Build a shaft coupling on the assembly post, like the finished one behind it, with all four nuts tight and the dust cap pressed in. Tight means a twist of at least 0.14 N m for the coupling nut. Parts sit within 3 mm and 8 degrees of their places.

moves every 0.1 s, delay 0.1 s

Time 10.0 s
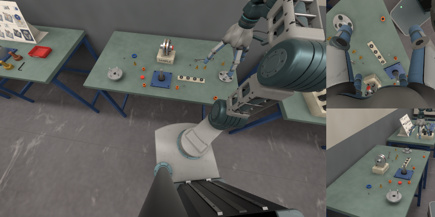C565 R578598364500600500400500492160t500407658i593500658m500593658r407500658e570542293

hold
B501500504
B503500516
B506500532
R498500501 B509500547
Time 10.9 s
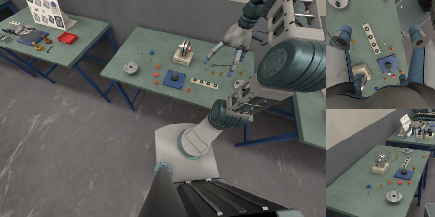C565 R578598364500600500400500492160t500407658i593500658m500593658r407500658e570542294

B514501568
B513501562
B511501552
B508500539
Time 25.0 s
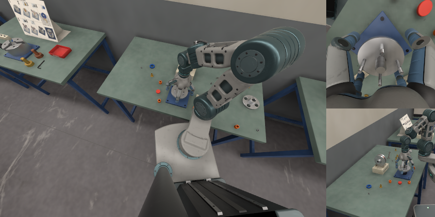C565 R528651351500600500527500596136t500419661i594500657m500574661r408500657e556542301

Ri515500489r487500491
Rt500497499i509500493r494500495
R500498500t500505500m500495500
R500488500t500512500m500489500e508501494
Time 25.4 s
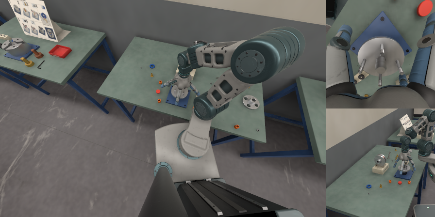C565 R528651351500600500527500596160t500406658i622500640m500593658r378500640e556542301

R500475500t500511500m500489500e516501490
R501462500t500510499m500490499e519502485
R499458502t500510499m500490499e513502487
R489472515499501500500t500511500m500490500
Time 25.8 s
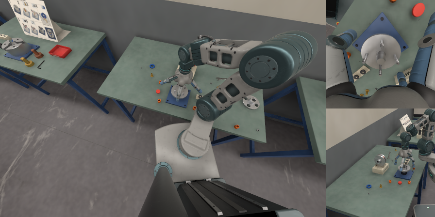C565 R528641351500600501527499596143t500419658i624500639m500581658r376500638e562542297

R479491530499502500500t500512500m500489500
R472505540499503500500t500512500m500488500
R470510543500503500500t500512500m500489500
R470512544501503500500t500512500m500489500
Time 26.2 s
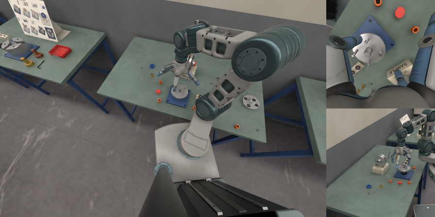C565 R520634362500600499529501596116t500434657i624500639m500569658r376500638e555542305

R469514545501503500500t500512500m500488500
R469514545501503500500t500512500m500488500
R469514545501503500500t500512494m500488500
R469514545501503500500t500512484m500488493
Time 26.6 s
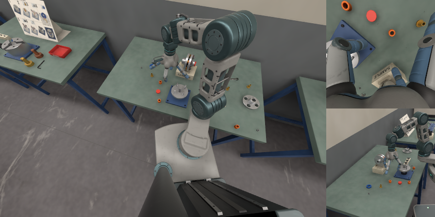C565 R508640381500600499533501594087t500449658i624500639m500555658r376500638e540545324

R469515545501503500500t500512476m500488484
R470515545502503500500t500510477m500488478
R470516544502503501500t500504488m500489475
R470517544501503501500t500503494m500496488
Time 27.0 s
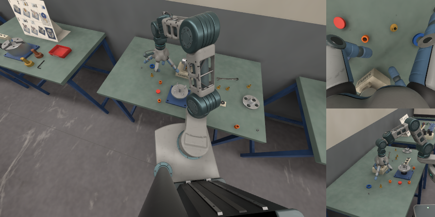C565 R495646399501600499537501593056t500465634i624500639m500540645r376500638e526553342

R470519543501503500500m500496490
R472523541501503500500t500503496i499500500m500497500r501500501
R475526536t500499500i500500499m500500499r500500499
R483525525502502501500t500499500m500499498r500500499
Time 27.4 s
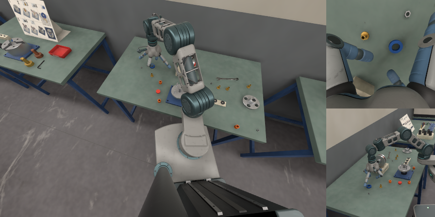C565 R482655419501600498542501591046t500468628i623500639m500533630r376500638e511573360

R490521514t500499500i501500499m500500497r499500499
R496512506t500501500i500500501
Rt500501500
Ri501500500
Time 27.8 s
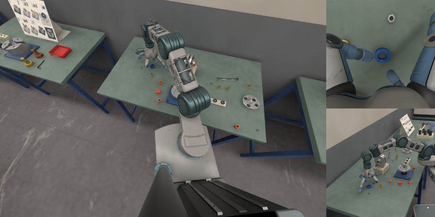C565 R478662425500600499543501590046t500467628i624500638m500532628r375500637e508579362

hold
R500502500
R500510501
R500518501
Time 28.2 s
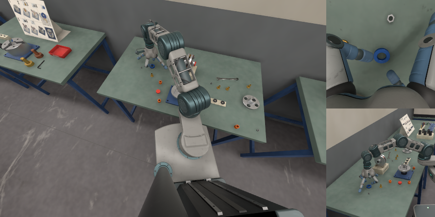C565 R478663425500600500543500590046t500468628i624500638m500532628r375500637e508579363

R500521502
R500519501
R501511500
R501504500i501500499r501500501
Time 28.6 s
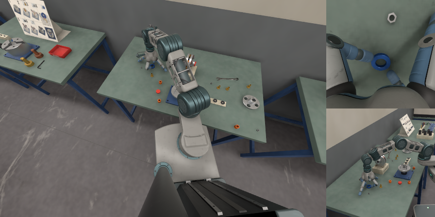C565 R477671425500600500543500590046t500468628i625500638m500532628r375500637e507582364

hold
hold
R501505500t500506499i498500502m500494500
R500506500t500503500m500497500
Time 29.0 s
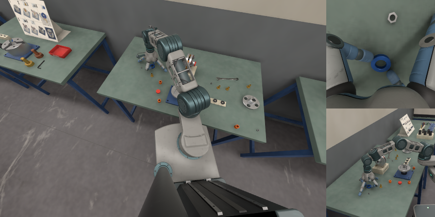C565 R477671426500600500543500590044t500469628i626500636m500532627r374500636e507583364

R501506500t500502498i496500503m500497498r504500504
R501506500t500503498i493500506m500494497r506500506
Rt500504497i494500506m500494496
Rr507500507
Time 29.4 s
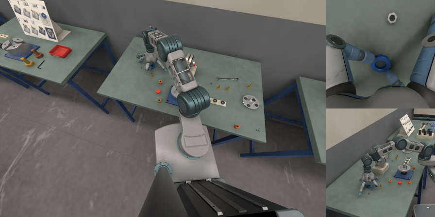C565 R477671426500600500543500590035t500472627i626500636m500527626r374500636e507583364

Rt500502499m500498500
Ri493500506r507500507
Ri493500507
Rt500502499
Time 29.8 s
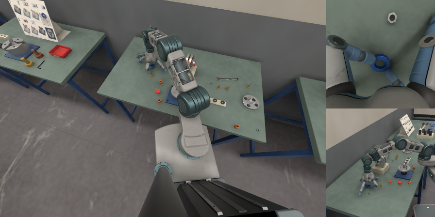C565 R477671426500600500543500590033t500473627i625500637m500526626r374500637e507583364

R501506500
R501501500
R502494498m500497498
R507482491500499500500t500502499i493500507m500496497r507500507
R513471482500498500500i492500506m500495497r508500506
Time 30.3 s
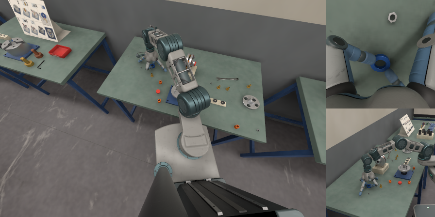C565 R478669425500600500543500590033t500474627i621500641m500526627r379500641e508581363

R519467472500498500500t500503498i492500506m500495496r508500506
R524470465499498500500i493500505r507500505e527461473
R527473461499498500500i493500505m500495496r507500505e530463470
R528474460499498500500i493500505r507500505
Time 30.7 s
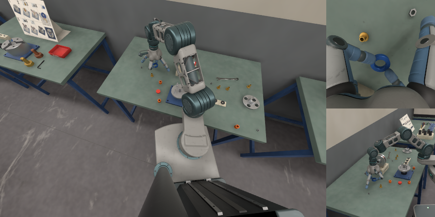C565 R488655410500600501540499592033t500474627i611500648m500526626r388500648e519562351

R528476459t500503498i493500505r507500505
R528478459499498499500
R528478459498498499500i499500500r502500501
R528478459498498500500i503500498r498500499
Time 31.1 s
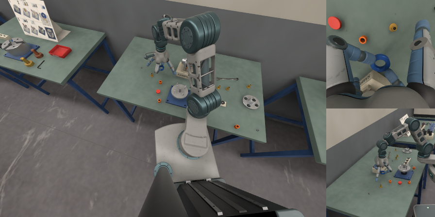C565 R498647395500600501538499593033t500474627i605500653m500526626r394500653e528552339

R528478458499498500500
R529478458499498499500i498500501r500500499
R529479458499498499500i498500501r499500499
R528481459498498500500
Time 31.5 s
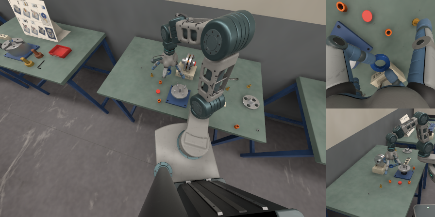C565 R510638378500600501535499594033t500474627i606500652m500526626r393500652e541544322

R529483458498498500500i498500501r504500502
R530488457499498499500
R528498459499498499500i497500501m500494496r505500503e532502463
R525509464i497500501r505500502e527503472
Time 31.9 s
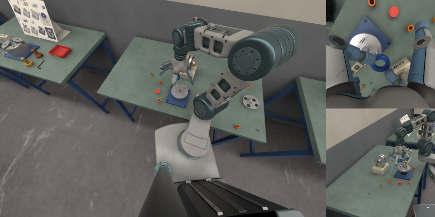C565 R522632360500600501532499595033t500474627i604500653m500526626r396500653e555542303

R517517476498499500500
R507519488i495500502r503500501
R501512496r503500501
R501504499
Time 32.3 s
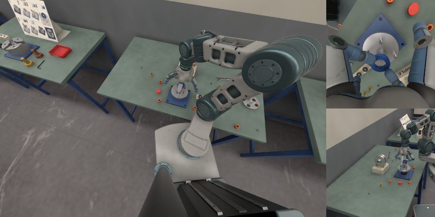C565 R528639351500600500531500595033t500474627i600500655m500526626r401500655e562543296

hold
hold
R499503502e501499505
R499507502e501498508
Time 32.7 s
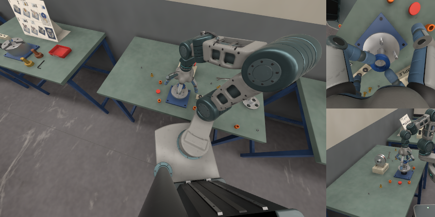C565 R528639351500600500531500595033t500474627i598500655m500526626r402500655e562543296

R500511501e499498508
R499512500e498499507
R499513500e498499508
R500514500e498499508
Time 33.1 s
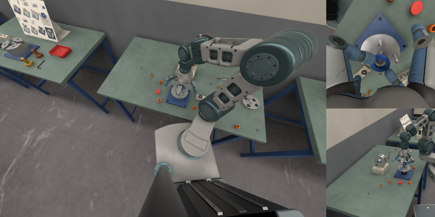C565 R527644352500600499531500595033t500474627i598500655m500526626r403500655e561542300

R501514500e497500508
R500513500e497500507
R500512500e497500508
R500511500e498500507
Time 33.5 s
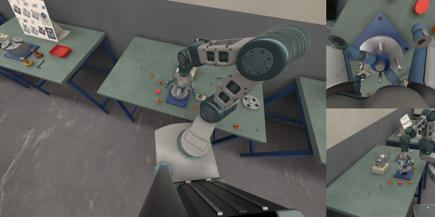C565 R528650352500600499531500595033t500474627i598500655m500526626r403500655e560542303

R500507500
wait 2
Rt500501500m500497498
Rt500500499m500500499
Rt500498500m500502500
Rt500496500m500504500
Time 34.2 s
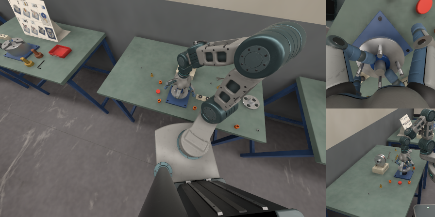C565 R527652352500600500531500595033t500473627i598500655m500526626r403500655e559542305

hold
Ri506500497r494500497
Ri516500491m500502501r484500491
Ri518500489r484500491
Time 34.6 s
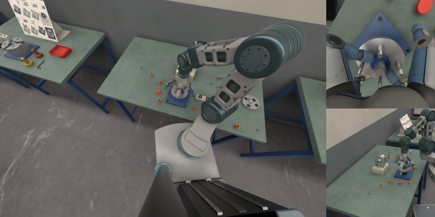C565 R528652352500600500531500595041t500469628i603500653m500529627r397500653e559542305

Ri514500491r482500488
Ri511500492r487500490
Ri508500494r491500493
R500496500i507500494r494500495
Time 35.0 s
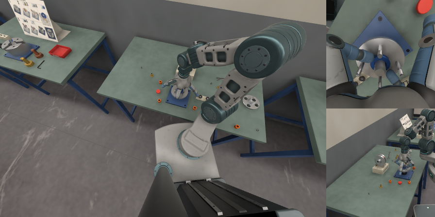C565 R527652352500600500531500595042t500469628i619500642m500530627r379500641e559542305

R500487500i505500496
R500476500
R500467500
R500466500
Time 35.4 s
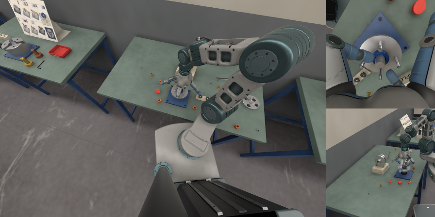C565 R527643352500600500531500595042t500469628i624500638m500530627r376500638e563542300

R500470500
R500479500
hold
R500498500
